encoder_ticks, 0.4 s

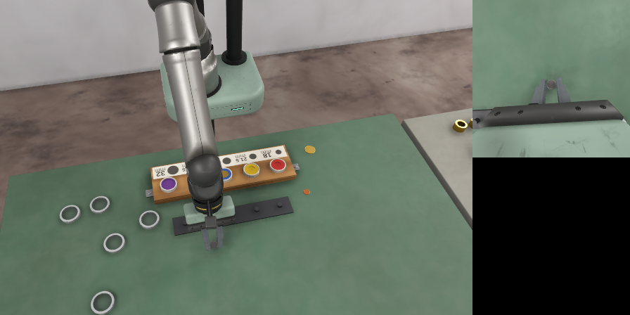R joints 15 36 12 107 -14 21 5, 606 -48 37, 30 0 -95, 2 -100 0, 20. Torso joints 556. Base. Camera 1066 -98 919, -62 14 -77, 22 98 0
2219,2461,2185,3263,1884,2283,2108,20,556,0,0,2048

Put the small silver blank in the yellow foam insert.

2195,2366,2205,3321,1905,2377,2126,10,556,0,0,2048
